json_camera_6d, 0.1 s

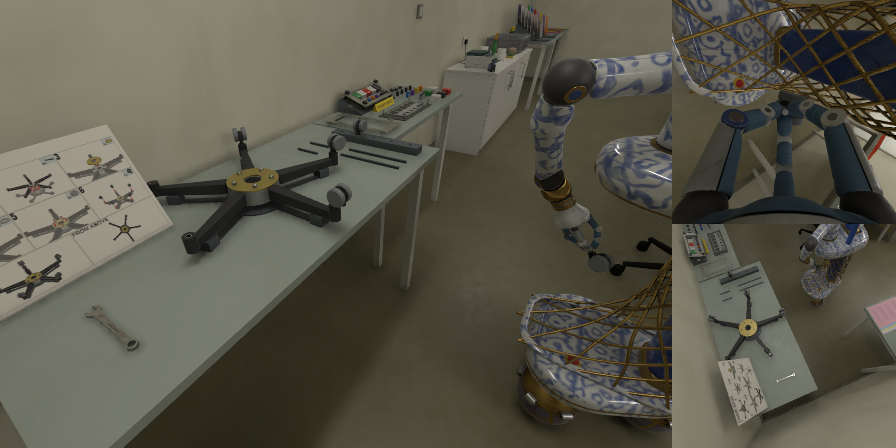R 765 69 1008, 56 82 12, 29 -6 -95, 5, tips 0 -11 146, 11 6 146, -6 4 143. Base. Camera 1296, -3 -83 -56
{"arm": {"position": [0.765, 0.069, 1.008], "rotation": [0.777, -0.566, 0.274, 0.293, -0.059, -0.954], "gripper": 0.005, "thumb": [0.000, -0.011, 0.146], "index": [0.011, 0.006, 0.146], "middle": [-0.006, 0.004, 0.143]}, "base": [0.000, 0.000, 0.000]}

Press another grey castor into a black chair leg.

{"arm": {"position": [0.745, 0.060, 1.010], "rotation": [0.742, -0.542, 0.394, 0.406, -0.105, -0.908], "gripper": 0.000, "thumb": [0.001, -0.001, 0.141], "index": [-0.001, -0.007, 0.136], "middle": [-0.005, 0.003, 0.143]}, "base": [0.000, 0.000, 0.000]}
